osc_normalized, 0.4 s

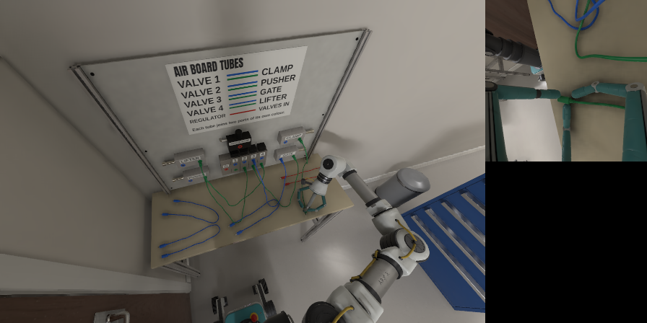R 442 -408 -9, -33 43 -84, 52 -66 -54, 23, tips 0 -18 167, 16 9 168, -15 10 167. Base. Head -16 53. Camera 220 -31 862, 57 -16 -80, -28 -96 -1

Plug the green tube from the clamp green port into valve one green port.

[-0.028, -0.023, -0.010, -0.001, -0.003, 0.302, 0.71, 0.000, 0.000, 0.000, 0.000, 0.000, 0.000, -0.009, -0.004, 0.001, 0.000, 0.000, 0.000, 0.000, 0.000]
